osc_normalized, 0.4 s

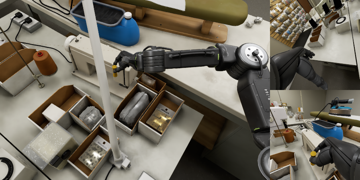R 441 -654 270, 63 0 -78, 0 -100 0, 3, tips 13 29 104, 13 52 106, 5 37 56, -8 34 50, -18 34 45. L 557 -17 295, 0 0 -100, -100 0 0, 81, tips 13 10 103, 18 -89 104, 3 -89 105, -11 -90 102, -24 -88 86. Camera 455 -185 835, -11 -53 -84, -98 17 2

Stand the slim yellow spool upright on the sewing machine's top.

[-0.030, -0.291, 0.132, 0.003, 0.003, -0.139, 1.00, 0.000, 0.000, 0.000, 0.000, 0.000, 0.000, 0.000, 0.000, 0.000, 0.000, 0.000, 0.000, 0.000, 0.000, 0.000, 0.000, 0.000, 0.000, 0.000, 0.000, 0.000, -1.00, 0.000, 0.000, 0.000, 0.000, 0.000, 0.000, 0.000, 0.000, 0.000, 0.000, 0.000, 0.000, 0.000, 0.000, 0.000]
